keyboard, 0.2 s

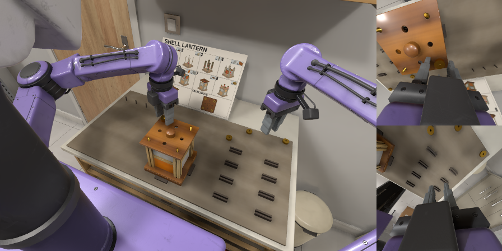R 264 408 403, 0 100 0, 90 0 44, 24. L -66 440 474, 0 100 0, -67 0 74, 44. Base. Camera 626, 2 71 70, 100 -3 0

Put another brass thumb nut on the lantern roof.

R> a2 f5 w4 q1 z20 L> r7
